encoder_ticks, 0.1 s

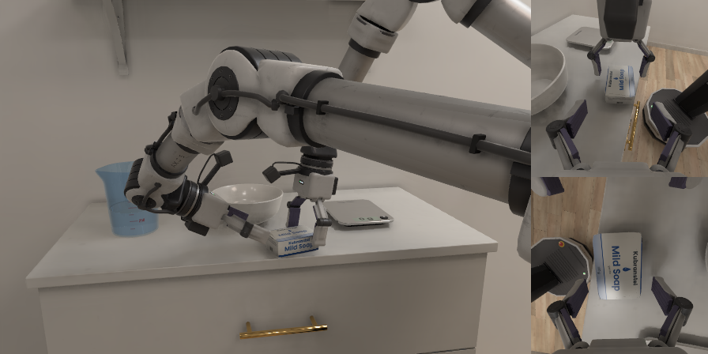R joints 135 -13 105 38 -28 -84, 560 -144 21, 9 15 -98, 87 -50 0, 96. L joints 105 -13 48 59 -87 51, 612 -56 55, -43 -75 -50, -87 50 0, 96. Torso joints 604. Camera 148 538 334, 58 -78 -23, -80 -59 -1
3582,1905,3238,2477,1731,1092,96,3238,1896,2599,2720,1055,2631,96,604

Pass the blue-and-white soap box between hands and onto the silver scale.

3595,1906,3240,2468,1720,1101,96,3238,1896,2600,2720,1056,2630,96,604
